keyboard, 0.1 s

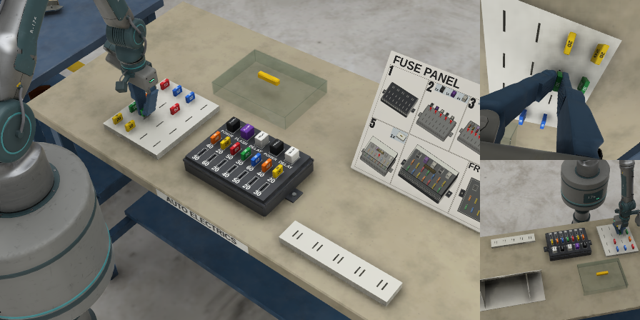R -355 1179 1420, 0 100 -1, -76 1 65, 8. Base. Camera 1221, -6 70 71, 100 8 0

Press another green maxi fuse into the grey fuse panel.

> d3 r19 s3 x8
